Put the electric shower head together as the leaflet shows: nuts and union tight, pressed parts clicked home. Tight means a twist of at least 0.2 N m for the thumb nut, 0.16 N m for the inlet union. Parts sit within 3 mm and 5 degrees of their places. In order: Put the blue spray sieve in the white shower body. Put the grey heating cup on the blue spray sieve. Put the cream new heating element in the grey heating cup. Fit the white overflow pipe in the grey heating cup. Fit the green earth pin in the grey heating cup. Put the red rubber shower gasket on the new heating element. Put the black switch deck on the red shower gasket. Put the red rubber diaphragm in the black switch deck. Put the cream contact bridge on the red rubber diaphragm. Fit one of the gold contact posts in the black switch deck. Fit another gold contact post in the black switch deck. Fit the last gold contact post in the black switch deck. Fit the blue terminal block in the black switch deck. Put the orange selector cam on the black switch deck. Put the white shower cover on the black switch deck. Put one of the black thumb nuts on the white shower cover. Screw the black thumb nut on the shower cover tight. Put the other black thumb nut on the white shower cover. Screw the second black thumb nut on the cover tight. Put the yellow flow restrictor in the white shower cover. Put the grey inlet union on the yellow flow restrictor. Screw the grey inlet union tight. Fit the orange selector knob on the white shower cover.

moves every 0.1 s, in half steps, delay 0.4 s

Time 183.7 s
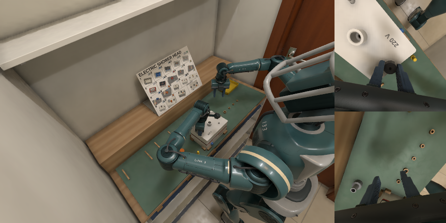C548 R561702462500600501599500489045e638648459 L521705392499600501466500406026e481651328

L500504500500618500500
L500504500500610500500
L500504500500572500500e500496500
hold
hold
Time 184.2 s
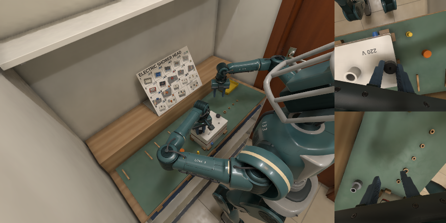C548 R561702462500600501599500489045e638648459 L521705392500600501402500482026e481651328

hold
L500504500498502500514
L500504500498502500507
R500500500 L500504500500500500500
L500500500
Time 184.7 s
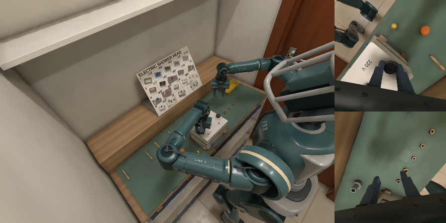C548 R562702462500600501599500489045e638648459 L521705392500600501406500534026e481651328

L500498500500492500500
L500498500500452500500
L500500500500406500500
L500500498500384500500
L500500500500380500500e500498500
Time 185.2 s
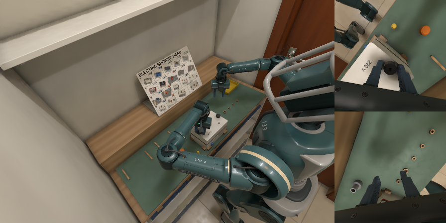C548 R561702462500600501599500489045e638648459 L521706392500600500406500534033e482651328

L500500500500378500500
L502500500500378500500
L502500500500376500500
L500500500500378500500
L500498500500378500500
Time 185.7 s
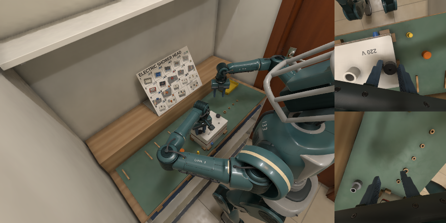C548 R561702462500600501599500489045e638648459 L521706391500600500408500460033e481651328

L500498500500378500500e500498500
L500500500500376500500
L500500502500378500500
L500500500500378500500
L500500500500378500500
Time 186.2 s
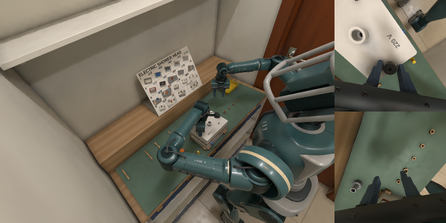C548 R561702462500600501599500489045e638648459 L522706391500600500493500400033e482653328

L500500500500378500500
L500500500498378500500e502498504
L500500500498378500500
L500500500500378500500
L500500500500378500500
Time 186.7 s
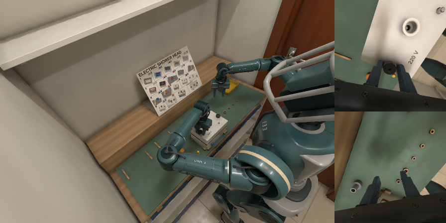C548 R561702462500600501599500489045e638648459 L522705391500600501586500449033e482653328

L498498500500378500500
L498498500500378502500
L500500500500378502500
L502500500498378500500e500500502
L500500498498386500500
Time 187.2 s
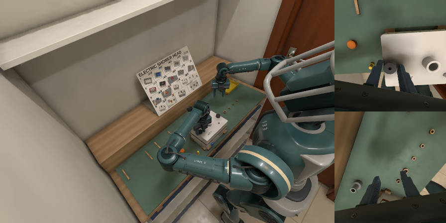C548 R561702462500600500599500489045e638647459 L522705391500600500585500553033e482654328

L500500500500426500500
L500500500500470500500
hold
hold
L500500500500502500466
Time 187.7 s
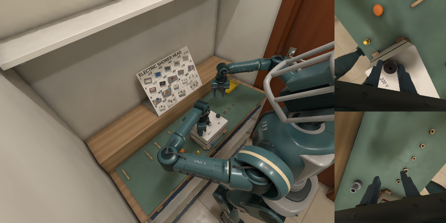C548 R561702462500600501599500489045e638648459 L521705391500600500494500600033e482655328

hold
hold
hold
L500500500500508500500
L500500500500548500500
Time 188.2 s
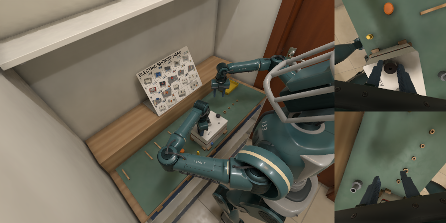C548 R561702462500600501599500489045e638648459 L521705391500600500481500598028e482655328

L500500500500592500500
L500500500500618500500
L500500500500622498500
L500500500500624498500
L500500498500622498500e498488498
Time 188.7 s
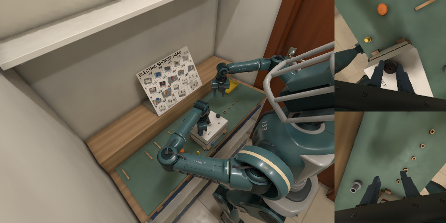C548 R561702462500600500599500489045e638648459 L521705391500600500503500600026e482655328

L500500500500622500500
L500500500500622498500
L500500500500624498500
L500500498500622498500
L500500498500622498500
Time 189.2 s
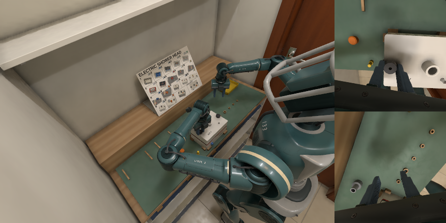C548 R562702462500600500599500489045e638648459 L521705391500600500590501543026e482654328

L500500498500622498500
L500500498500624498500
L500500498498622498500
L500500498498622498500
L500500498498622498500e498492498
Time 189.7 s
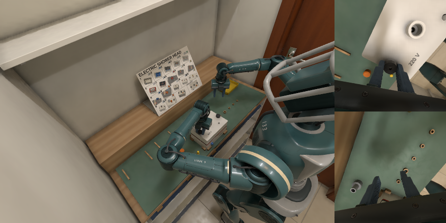C548 R562702462500600500599500489045e638648459 L521705391499600500580501440026e482653328

L500500498498622500500
L500500498498622500500
L500500498498622500500
L500500498498622500500
L500500498498624500500
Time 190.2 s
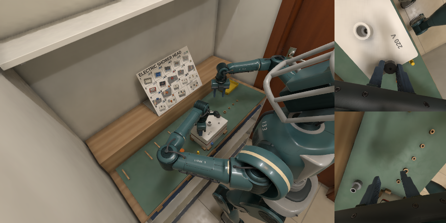C548 R562702462500600500599500489045e638648459 L521705391500600500483500401026e481652328

L500500498498624500500
L500500498500624500500e500494500
L500500498500614500500
L500500500500574500500
L500500500500530500500
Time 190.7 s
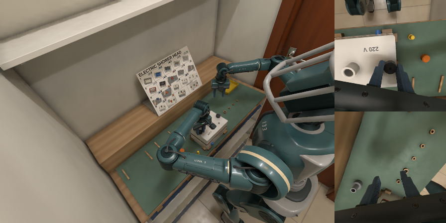C548 R561702462500600500599500489045e638648459 L521705392500600500405500470026e481652328

hold
hold
L500500498500498500515
L500500498500498500507
hold
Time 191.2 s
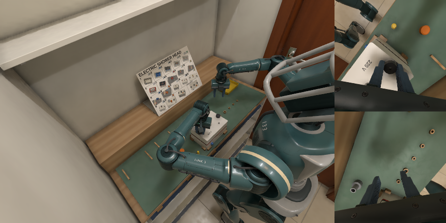C548 R561702462500600500599500489045e638648459 L521705391500600500406500535026e481651328

hold
hold
hold
hold
hold
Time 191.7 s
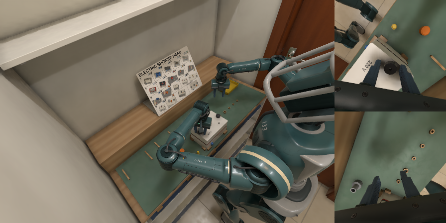C548 R561702462500600501599500489045e638648459 L522705391500600500406500535041e481651328

L500500502500492500500
L500500500498452500500
L500500500498408500500
L502500500500384502500
L502500500500378502500e498496498
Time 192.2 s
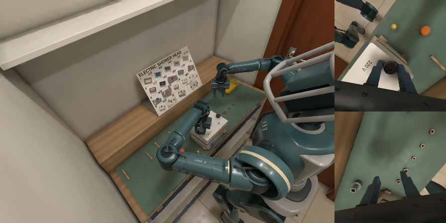C548 R561702462500600501599500489045e638648459 L521705391500600500406500534033e481651328

L502500500500378500500
L500500500500378500500
L500500500500376500500
L500500500500376500500
L500500500500376500500
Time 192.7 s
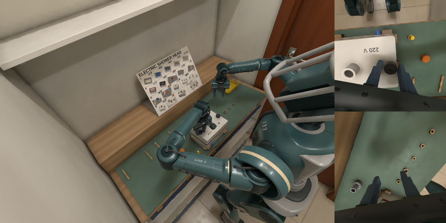C548 R561702462500600500599500489045e638648459 L522705391500600500413500450033e482651328

L500500500500378500500
L500500502500378500500e500500500
L500500502500378500500
L500500500500376500500
L500500500500378500500
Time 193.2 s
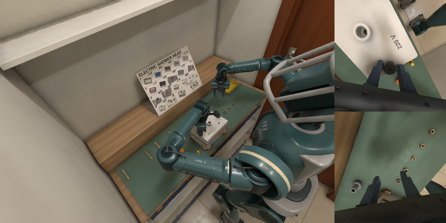C548 R561702462500600501599500489045e638648459 L522705391500600500505500400033e482652328

L500500500500378500500
L500500500498378500500e500496502
L498500500498378500500
L498500500500376500500
L500500500500378502500
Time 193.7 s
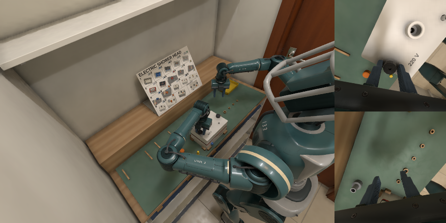C548 R561702462500600501599500489045e638648459 L522705392500600501591500459033e482653328

L500500498498378500500
L500500500498378500500
L500500500500376500500
L500500500500378502500
L500500500500386502500
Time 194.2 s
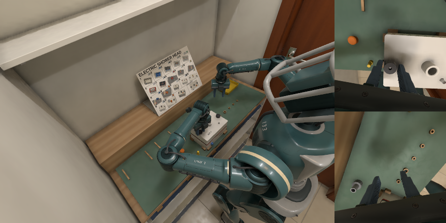C548 R561702462500600501599500489045e638648459 L522705392500600500578500562033e482654328

L500500500500426500500
hold
hold
L500500500500500500500
hold
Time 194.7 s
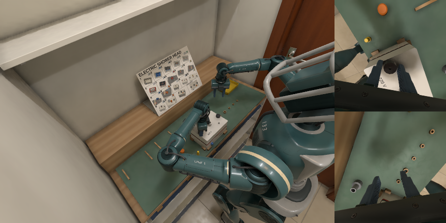C548 R561702462500600501599500489045e638648459 L521705392499600500486500599033e482655328

hold
L500500500500500500466
hold
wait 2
L500500500498508500500
L500500500500548500500
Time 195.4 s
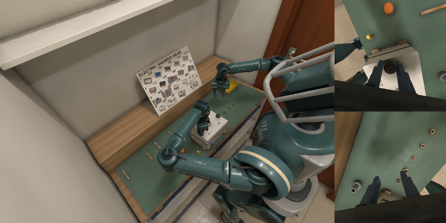C548 R561702462500600500599500489045e638648459 L521705391500600500480500598028e482656328

L500500500500594500500e498490498
L500500500500618500500
L500500500500622500500
L500500500500622500500
L500500500500622500500
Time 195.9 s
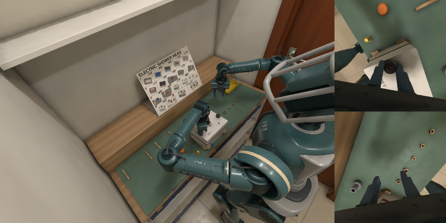C548 R561702462500600500599500489045e638648459 L521705391500600500502500600026e482656328

L500500500500622498500
L500500500500622498500
L500500500500624500500
L500500500500624500500e500488502
L500500500500622498500
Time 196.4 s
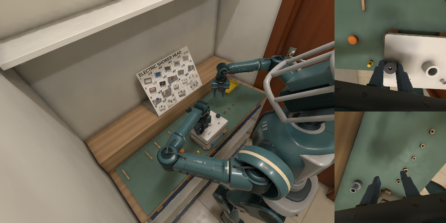C548 R561702462500600500599500489045e638648459 L521705391500600500589500545026e482654328

L500500500500622498500
L500500498500624500500
L500500498498624500500
L500500500498622498500
L500500500498622498500
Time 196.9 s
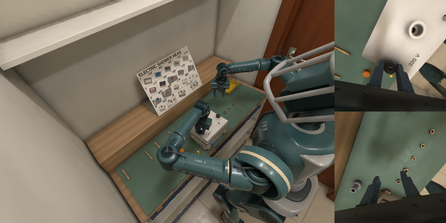C548 R562702462500600501599500489045e638648459 L521705391500600500581500441026e482652328

L500500500498622500500
L500500500500622500500
L500500498500622500500e500492500
L500500498498624500500
L500500500498624500500
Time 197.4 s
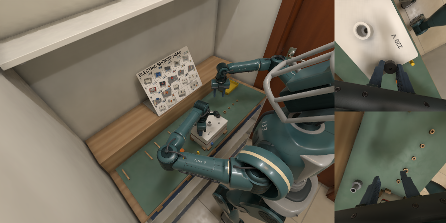C548 R561702462500600501599500489045e638648459 L521705391500600500484500401027e482652328

L500500500500622500500
L500500500500622500500
L500500498500616500500
L500500498500574500500
L500500500500530500500
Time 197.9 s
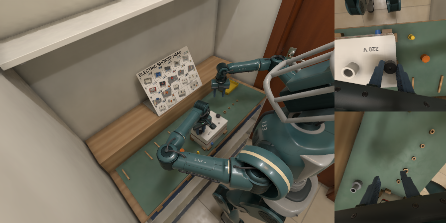C548 R561702462500600501599500489045e638648459 L521705391500600500405500469027e481651328

hold
hold
L500500500500500500515
L500500498500500500507
hold
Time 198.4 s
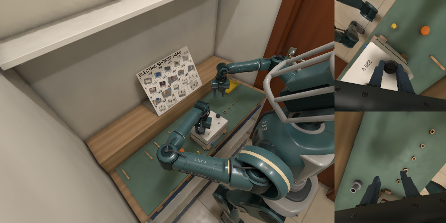C548 R561702462500600500599500489045e638648459 L521705391500600500406499534027e481651328

L500500500
L500500502500492500500
L500500500498450500500
L500500500498406500500e500494502
L502500500500384500500
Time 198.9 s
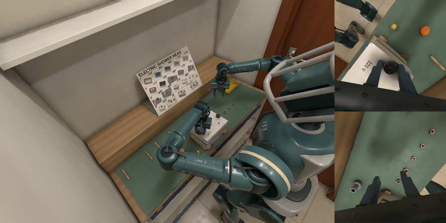C548 R561702462500600501599500489045e638648459 L521705391500600500406499534034e481651328

L502500500500378500500
L500500498500378500500
L500500500500378500500
L500500500500378500500
L500500502500378500500
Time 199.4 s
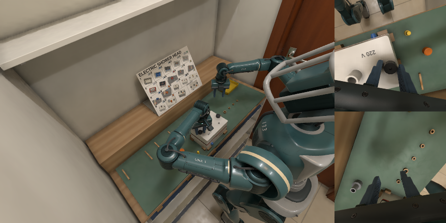C548 R562702462500600501599500489045e638648459 L522705391500600500405500470034e482651328

L500500502500376500500
L502500500500378500500
L500500500500378500500
L500500500500378500500e502496502
L500500502500376500500
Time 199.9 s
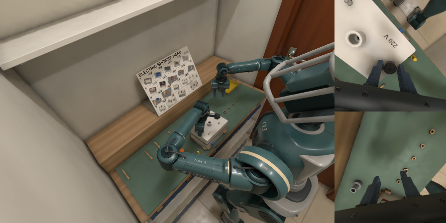C548 R561702462500600501599500489045e638648459 L522705391500600500483500401034e481652328

L500500502500378500500
L500502500498378500500
L498500500498378500500
L500500500500378500500
L500500500500378502500
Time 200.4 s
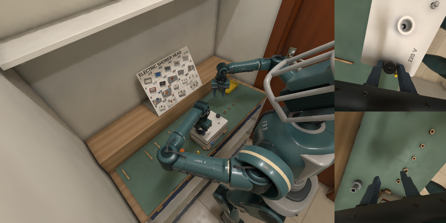C548 R562702462500600500599500489045e638647459 L522705392500600501580500440034e482652328

L500500498500378502500e498498498
L500500500500378500500
L498500500500378500500
L498500500498378500500
L500500500498378500500
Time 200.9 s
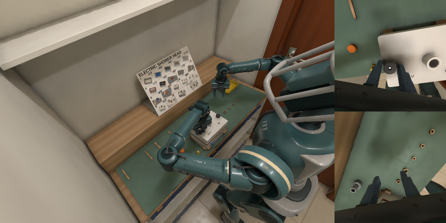C548 R561702462500600501599500489045e638647459 L522706392500600500590500544034e482654328

L502500500500386500500
L500500498500426500500
L500500498
hold
hold
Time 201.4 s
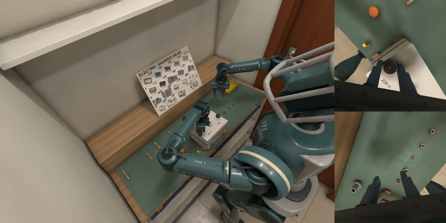C548 R561702462500600501599500489045e638648459 L521706392500600500503500600034e482655328

L500500500500500500466
hold
hold
hold
L500500500500526500500
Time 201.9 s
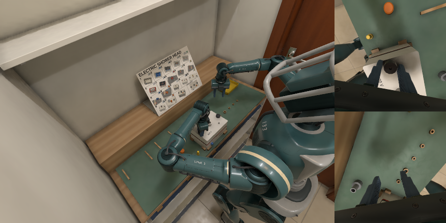C548 R562702462500600500599500489045e638648459 L522706391500600500480500598034e482656328

L500500500500574500500
L500500500500608500500e500488502
L500500500500620500500
L500500500500622500500
L500500500500622500500
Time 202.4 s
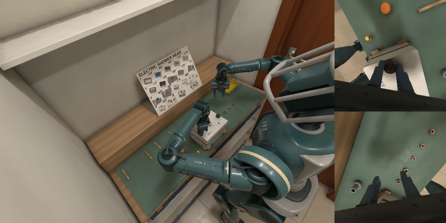C548 R562702462500600500599500489045e638648459 L522706391500600500493500600026e482656328

L500500500500624500500
L500500500500622500500
L500500500500622498500
L500500500500624498500
L500500500500624498500
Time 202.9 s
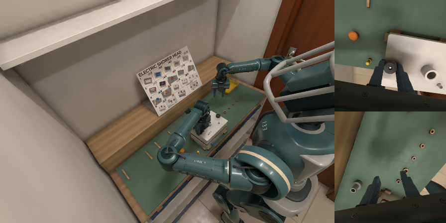C548 R561702462500600501599500489045e638648459 L522706391500600500584500554026e482654328

L500500500500622498500e500492500
L500500500500622498500
L500500500498624498500
L500500500498624498500
L500500500498622498500
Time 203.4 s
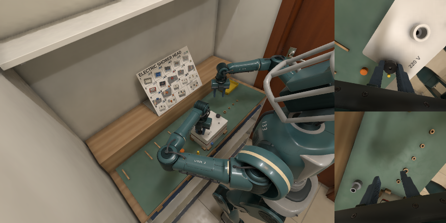C548 R561702462500600501599500489045e638648459 L521706391499600500586501449026e482653328

L500500500498622500500
L500500500498622500500
L500500500498624500500
L500500498498624500500e500492502
L500500498498624500500
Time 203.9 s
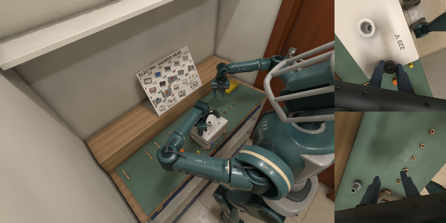C548 R562702462500600500599500489045e638647459 L521706391499600500495500400026e482652328

L500500498498622500500
L500500498498622500500
L500500498498622500500
L500500498498596500500
L500500498498550500500
